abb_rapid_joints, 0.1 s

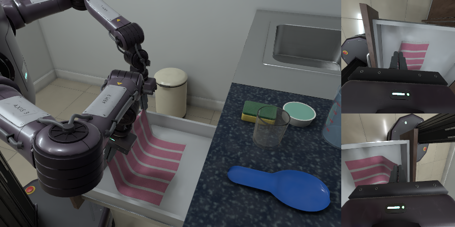R joints 91 65 -103 126 -80 15 104, 294 -211 736, -33 18 -93, -66 66 36, 2. L joints 99 11 -110 88 -68 8 33, 486 -11 735, 4 -6 -100, 70 -71 7, 2. Torso joints 561. Camera 250 -787 1348, 32 71 -63, 91 -42 -1
T_ROB_R: MoveAbsJ [90.7,64.9,-102.8,125.8,-80.1,14.8,104.0], vmax, fine, tool0;
T_ROB_R: g_MoveTo 2.2;
T_ROB_L: MoveAbsJ [99.2,10.5,-110.0,87.6,-68.2,8.0,32.6], vmax, fine, tool0;
T_ROB_L: g_MoveTo 2.3;
Set_torso [561.0];

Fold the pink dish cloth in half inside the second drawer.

T_ROB_R: MoveAbsJ [98.4,67.0,-111.9,124.9,-76.4,12.7,100.6], vmax, fine, tool0;
T_ROB_R: g_MoveTo 0.0;
T_ROB_L: MoveAbsJ [97.8,11.4,-110.0,88.1,-62.5,3.1,32.4], vmax, fine, tool0;
T_ROB_L: g_MoveTo 1.5;
Set_torso [553.1];
